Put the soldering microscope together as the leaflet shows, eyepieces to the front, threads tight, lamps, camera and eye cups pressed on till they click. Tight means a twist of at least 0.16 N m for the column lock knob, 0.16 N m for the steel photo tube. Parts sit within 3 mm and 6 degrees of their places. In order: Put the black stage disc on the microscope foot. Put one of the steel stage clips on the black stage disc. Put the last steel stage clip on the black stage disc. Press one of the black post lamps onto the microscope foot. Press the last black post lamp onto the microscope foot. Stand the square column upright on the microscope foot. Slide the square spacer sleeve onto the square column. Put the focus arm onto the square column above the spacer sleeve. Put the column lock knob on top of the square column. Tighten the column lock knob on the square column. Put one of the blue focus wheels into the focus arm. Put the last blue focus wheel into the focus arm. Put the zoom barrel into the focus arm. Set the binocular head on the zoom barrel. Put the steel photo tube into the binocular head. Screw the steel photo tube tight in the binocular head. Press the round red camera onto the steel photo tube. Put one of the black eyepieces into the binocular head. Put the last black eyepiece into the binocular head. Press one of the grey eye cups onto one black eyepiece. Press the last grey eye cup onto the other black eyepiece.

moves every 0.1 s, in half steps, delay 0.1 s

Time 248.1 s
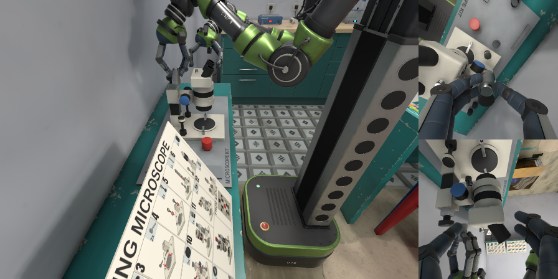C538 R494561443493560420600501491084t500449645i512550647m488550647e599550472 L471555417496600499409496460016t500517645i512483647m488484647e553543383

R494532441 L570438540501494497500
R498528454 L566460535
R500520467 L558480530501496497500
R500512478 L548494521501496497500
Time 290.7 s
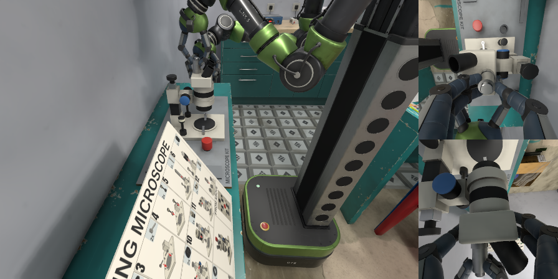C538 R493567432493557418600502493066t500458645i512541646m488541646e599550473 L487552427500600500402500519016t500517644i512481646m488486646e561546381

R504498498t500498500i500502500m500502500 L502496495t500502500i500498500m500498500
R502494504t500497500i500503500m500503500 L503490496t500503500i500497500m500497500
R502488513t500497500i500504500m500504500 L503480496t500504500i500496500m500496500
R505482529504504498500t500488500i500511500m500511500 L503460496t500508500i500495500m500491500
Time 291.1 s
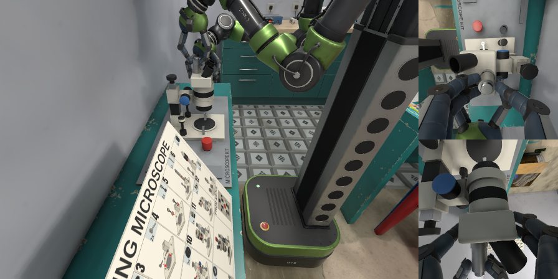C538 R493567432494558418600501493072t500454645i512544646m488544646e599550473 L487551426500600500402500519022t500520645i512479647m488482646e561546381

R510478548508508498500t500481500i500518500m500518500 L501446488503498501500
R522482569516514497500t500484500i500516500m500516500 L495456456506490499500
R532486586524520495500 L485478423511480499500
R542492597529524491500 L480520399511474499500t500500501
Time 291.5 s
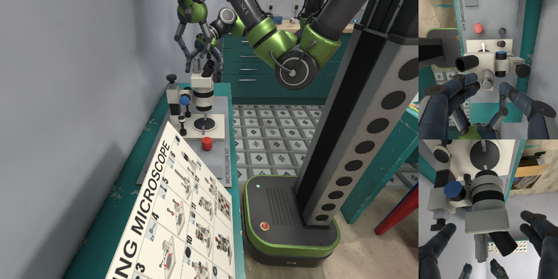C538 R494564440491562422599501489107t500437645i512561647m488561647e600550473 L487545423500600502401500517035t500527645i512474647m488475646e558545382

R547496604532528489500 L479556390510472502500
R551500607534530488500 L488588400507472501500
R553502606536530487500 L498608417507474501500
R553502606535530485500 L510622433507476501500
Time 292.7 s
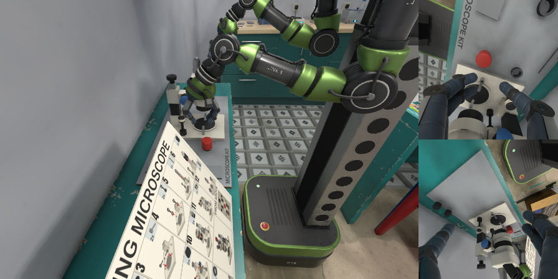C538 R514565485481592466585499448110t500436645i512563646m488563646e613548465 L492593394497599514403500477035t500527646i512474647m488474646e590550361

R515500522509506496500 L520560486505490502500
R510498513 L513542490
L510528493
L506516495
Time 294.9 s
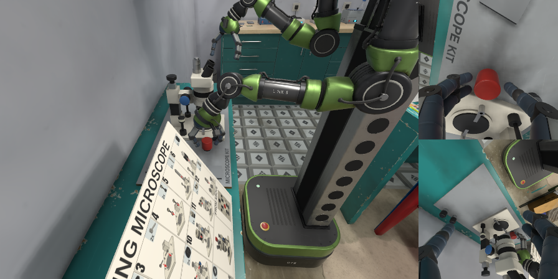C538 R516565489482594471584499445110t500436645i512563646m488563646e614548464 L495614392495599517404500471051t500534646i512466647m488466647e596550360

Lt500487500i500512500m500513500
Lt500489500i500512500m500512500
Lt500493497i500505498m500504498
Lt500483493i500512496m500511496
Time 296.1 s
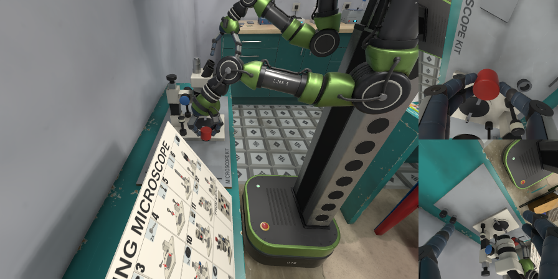C538 R516565489482594471584499445110t500436645i512563646m488563646e614548464 L494601393495599516403500474031t500523645i512475647m488476647e595550360

L471354527500516500500t500475490i500523492m500521493
L473354531500518500500
L477354535500518500500
L481356540500518500500
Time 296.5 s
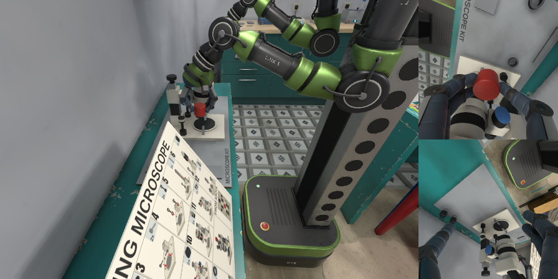C538 R516565489482594471584499445110t500436645i512563646m488563646e614548464 L489578397496599516401499483030t500523645i512475647m488476647e587550363

L485358543501518502500
L488362550501520502500
L494368556501520502500
L497378563501522502500
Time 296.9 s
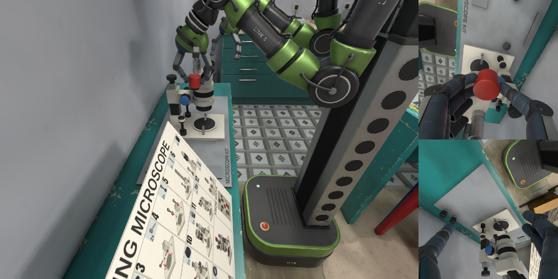C538 R516565489482594471584499445110t500436645i512563646m488563646e614548464 L486556405497599517400498493030t500523645i512475647m488476647e574550368

L503392567500522500500
L508412572500522500500
L509432575502520499500
L510458568502518499500
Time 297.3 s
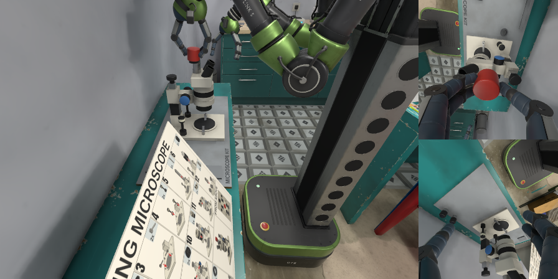C538 R516565489482594471584499445110t500436645i512563646m488563646e614548464 L486540415498599517400498505030t500523645i512475647m488476647e561546376

L509478560501516497500
L507494543
L505502529500508500500
L503502516
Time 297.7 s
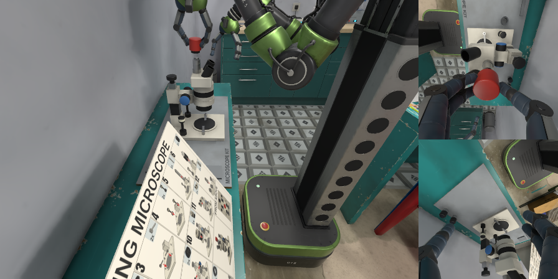C538 R516565489482594471584499445110t500436645i512563646m488563646e614548464 L487537425501599517401499513030t500523645i512475647m488476647e556544381

hold
hold
L502498499502500499500
hold
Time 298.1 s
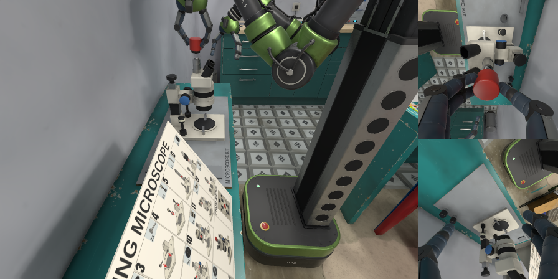C538 R516565489482594471584499445110t500436645i512563646m488563646e614548464 L488537426501599517401498514030t500523645i512475647m488476647e556544382

hold
L504500498500500500500
hold
L504506498497500499500
L502510499496500497500
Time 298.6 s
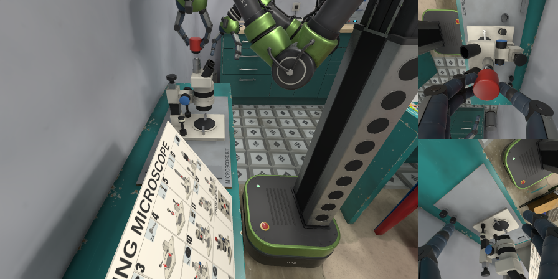C538 R516565489482594471584499445110t500436645i512563646m488563646e614548464 L488537426501598518401499514030t500523645i512475647m488476647e556544382

L502516499496500495500
L502516499496500495500
L502518499
L501518497
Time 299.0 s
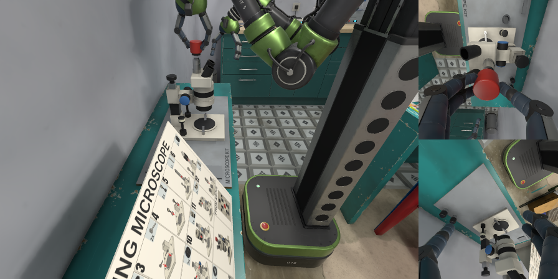C538 R516565489482594471584499445110t500436645i512563646m488563646e614548464 L488539426503599515401501514030t500523645i512475647m488476647e556544382

L501516497
L501514497
L504514498
L504512498
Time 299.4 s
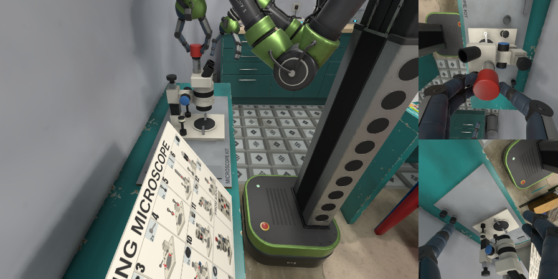C538 R516565489482594471584499445110t500436645i512563646m488563646e614548464 L487542426504599515401502514030t500523645i512475647m488476647e557544381

hold
hold
hold
R488506497t500505500i500495500m500495500 Lt500481493i500518494m500516495
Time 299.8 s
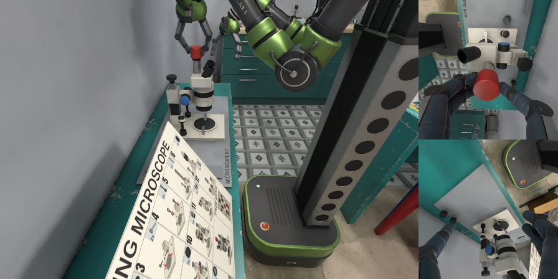C538 R517565489482594471584499445110t500436645i512563646m488563646e614548464 L488543426504599515401501514030t500523645i512475647m488476647e558545381

R471514496504498498500t500513500i500488500m500487500 L502500499t500494498i500506498m500506498
R443530492507496497500t500513500i500488500m500487500 Lt500501500i500499500m500499500
R416542487511492495500t500513500i500488500m500487500 L502500499t500502500i500498500m500498500
R395556484513490494500t500513500i500488500m500487500 L502492499t500503500i500497500m500497500
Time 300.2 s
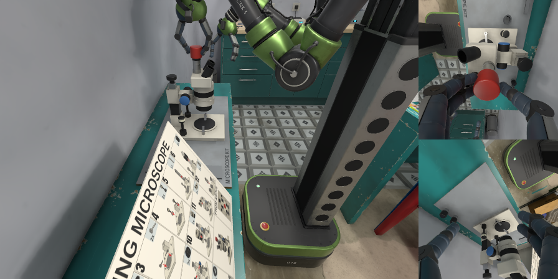C538 R513567489483595473584499446090t500446645i512553646m488552646e611548466 L488543426504599515401502514032t500525645i512474647m488476647e557545381

R382562481514490493500t500513500i500488500m500487500 L502484499t500503500i500496500m500496500
R375566475516490492500t500512500i500488500m500488500 L503474496503494501500t500512500i500488500m500488500
R372566473517490494500t500512500i500488500m500488500 L506474495506486504500t500520501i500482500m500481500
R372566473519490493500t500501500i500499500m500499500 L518490482512476507500t500525501i500476500m500475500
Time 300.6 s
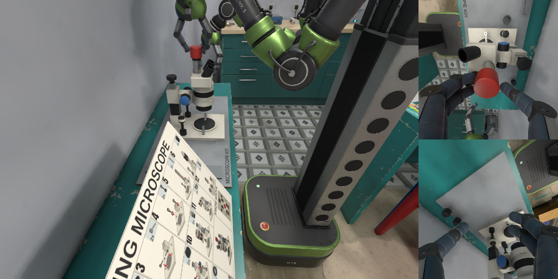C538 R495577487489597479587499450061t500461645i512540646m488538646e597550473 L487541426504599515401502514043t500530645i512469647m488470647e557544381

R372566473519492493500t500509498i500493499m500493499 L533512471515466508500t500527500i500474500m500473500
R376566473519492493500t500503500i500497500m500497500 L552540451518460509500
R381564473519492493500t500504500i500495500m500496500 L565558436518456509500
R393560476517492494500t500502500i500498500m500498500 L576572422518454509500
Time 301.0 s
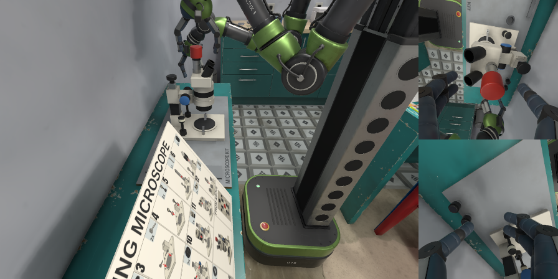C538 R474588483494599488589500455045t500470645i512532646m488531646e578549475 L491542423497597522400497498103t500560646i512440647m488440647e564547377

R406556479515492495500t500514497i500489498m500489498 L580578413520452508500
R425550482513494496500t500500501i500498500m500499500 L585582409519452507500
R443544487512496497500t500497501 L589586409517452507500
R463532491508496498500 L592584410516454506500
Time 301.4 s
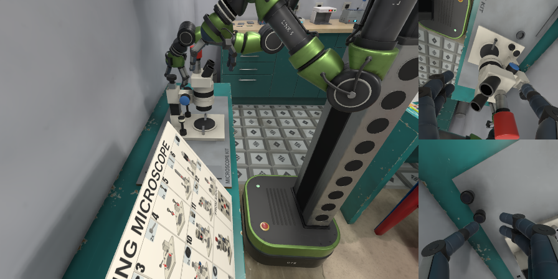C538 R458597480499600496591500459031t500477644i512525645m488524645e562545474 L502554410486594530404494472109t500564645i512437647m488437647e589550361

R476522496 L595582411516454506500
R488512497503498501500 L593576411516456506500
L588574416515458504500
L579564425513464505500
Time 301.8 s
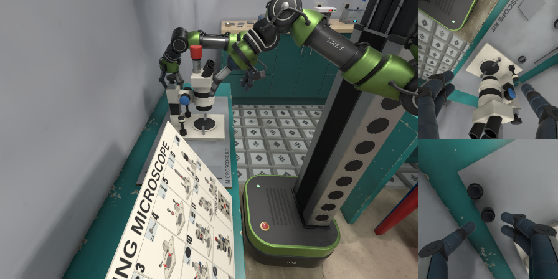C538 R453602479500600500592500460040t500471645i512528646m488528646e556543473 L516567396475591533415495448109t500564645i512437647m488437647e616543344

L571554435512468503500
L559542447510474502500
L550532456507480501500
L535522468505484502500
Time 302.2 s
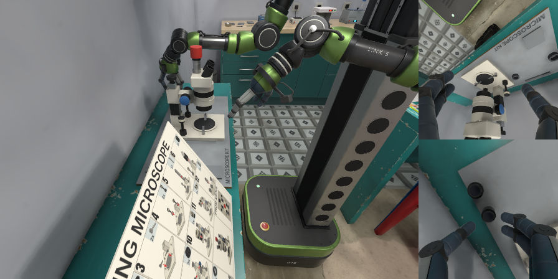C538 R453602478500600500592501460041t500471645i512528646m488528646e556543473 L528577385467588535426498433109t500564645i512437647m488437647e634531335

L526514476
hold
hold
L504500498500498500500
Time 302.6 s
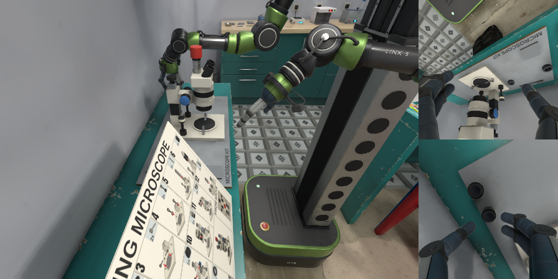C538 R453602478500600500592501460041t500471645i512528646m488528646e556543473 L532580381464587534431500428109t500564645i512437647m488437647e640526333

hold
hold
hold
R503498501
hold
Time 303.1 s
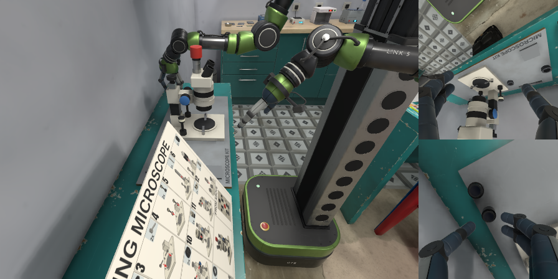C538 R453602478499600500592501460041t500471645i512528646m488528646e556543473 L532580380464587534431500427109t500564645i512437647m488437647e640526333

L504500503
R502498504
hold
hold
hold
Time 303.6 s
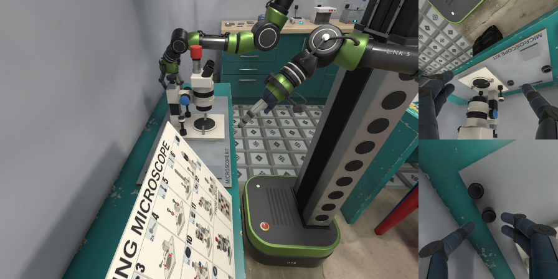C538 R453602479500600500592501460041t500471645i512528646m488528646e556543473 L532580381464587534431500427109t500564645i512437647m488437647e640526332

R502508499
R502520499
R502534499499500498500
R500544500
R501544502
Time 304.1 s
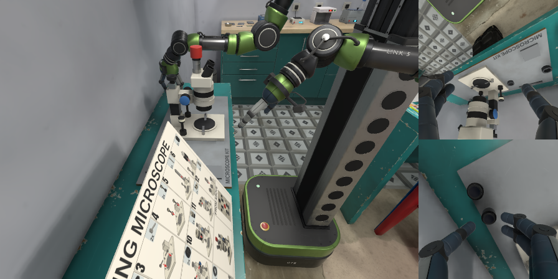C538 R453605479500600500592500460041t500471645i512528646m488528646e555543473 L533580381464587534431500427109t500564645i512437647m488437647e640526332

R504538503
R504528503
R503518501
hold
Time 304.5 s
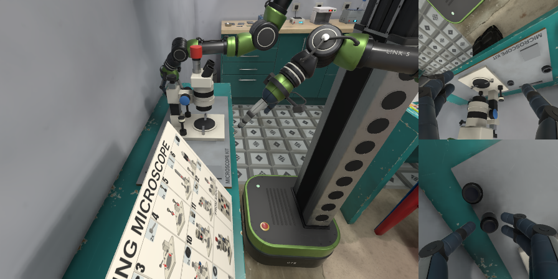C538 R453611479501600500592499460041t500471645i512528646m488528646e554542473 L532580381464587534431500427109t500564645i512437647m488437647e640526332

hold
hold
hold
Rt500508500i500492500m500493500
Rt500512500i500489500m500489500
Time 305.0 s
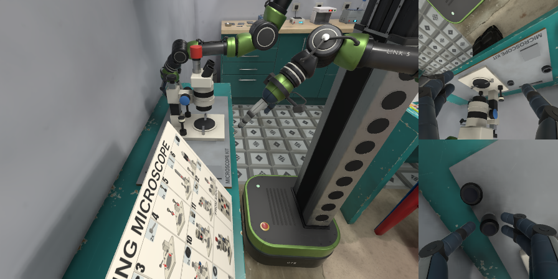C538 R453612479500600500592500460041t500471645i512528646m488528646e554542473 L532580381464587534431500427109t500564645i512437647m488437647e640526332

Rt500512500i500489500m500489500
Rt500510500i500489500m500489500
Rt500504498i500497499m500498499
R503500501t500512494i500492496m500492496
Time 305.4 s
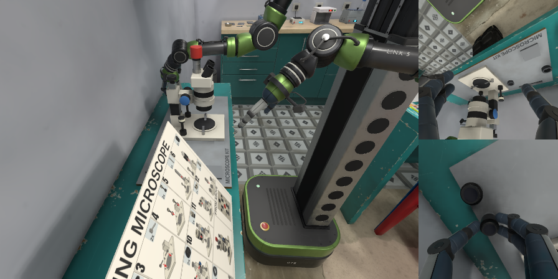C538 R453612479500600500592500460023t500480646i512520647m488520647e554542473 L533580381464587534431500427109t500564645i512437647m488437647e640526332

Rt500520490i500486494m500486494
Ri500485494
R501492502t500519492i500483494m500483494
R500480500
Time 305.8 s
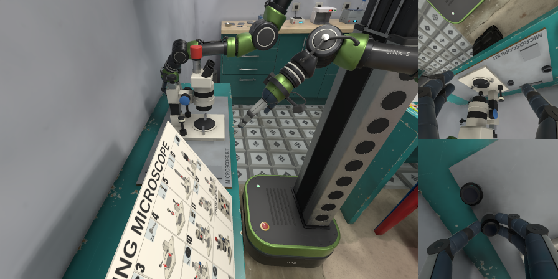C538 R453612479500600500592500460020t500482644i512520646m488520646e554542473 L532580381464587534431500427109t500564645i512437647m488437647e640526332

R505458496501500502500
R512434488503500505500
R526410475505500511500
R541390461507500514500
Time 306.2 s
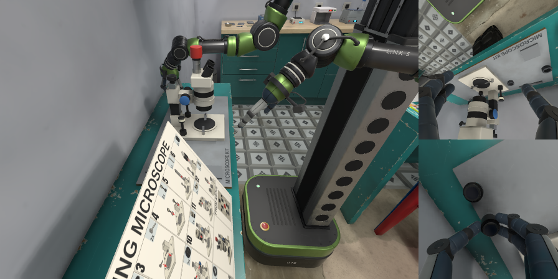C538 R453607478499600500592501460020t500482644i512519646m488520646e556543473 L532580381464587534431500427109t500564645i512437647m488437647e640526332

R556380451508498516500
R565376447506498517500
R573380443506498517500
R574382441506498517500
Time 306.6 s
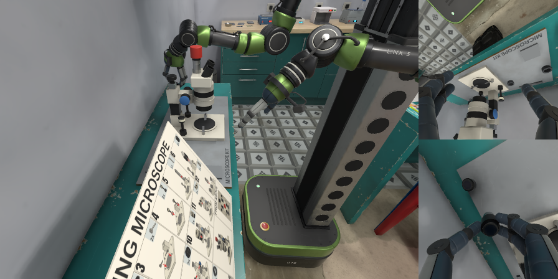C538 R460590472491599504592510461020t500482644i512519646m488520646e567547471 L533580381464587534431500427109t500564645i512437647m488437647e640526332

R575384438506496517500
R575386435504496518500
R579388433504496518500
R582388430505496520500
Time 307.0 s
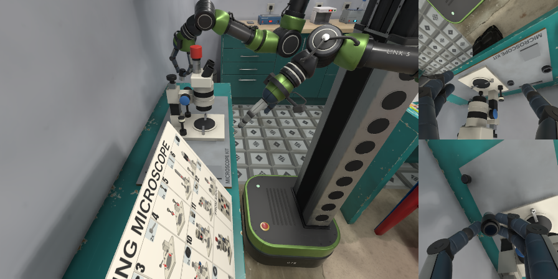C538 R471571462481598507591521463020t500482644i512519646m488520646e577549470 L533580381464587534431500427109t500564645i512437647m488437647e640526332

R587390427505496520500
R588394425503496521500
R590402419503494521500
R592412414501494521500
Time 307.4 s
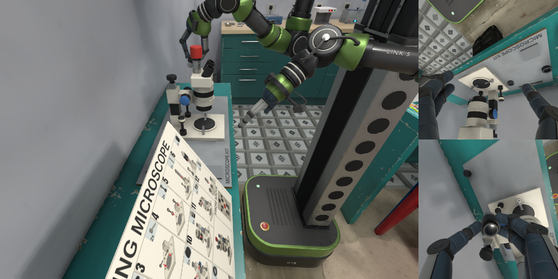C538 R484554451469595509588532466020t500482644i512519646m488520646e585550470 L533580381464587534431500427109t500564645i512437647m488437647e640526332

R590426406501492520500
R587444399500490518500
R575466398499488516500t500517493
R562488402498488514500
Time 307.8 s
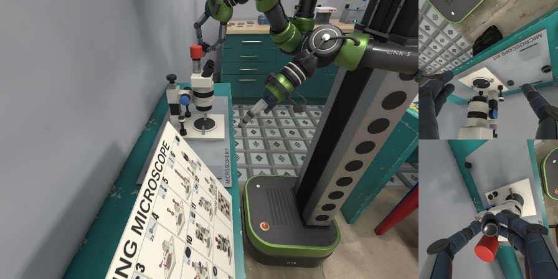C538 R498541436458590509585542470020t500482644i512519646m488520646e589550470 L533580381464587534431500427109t500564645i512437647m488437647e640526332

R545504412497488512500
R531516425498490510500
R520518444499492507500
R511516462
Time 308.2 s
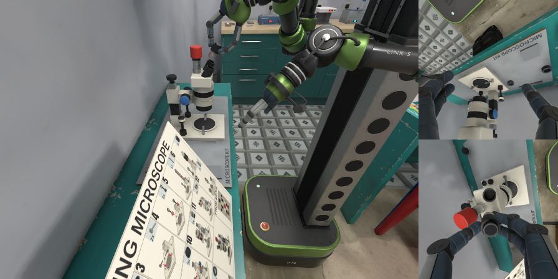C538 R506540422451587505584549475020t500482644i512519646m488520646e590550470 L533580380464587534431500427109t500564645i512437647m488437647e640526332

R507510477499496503500
hold
R503502496
hold
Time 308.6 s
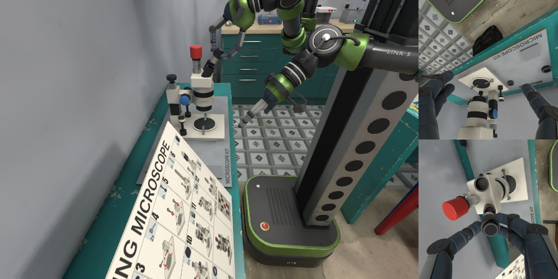C538 R507542416449586504583550477020t500482644i512519646m488520646e590550470 L533580380464587534431500427109t500564645i512437647m488437647e640526332

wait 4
R499500503
hold
hold
hold
R497504504498500496500
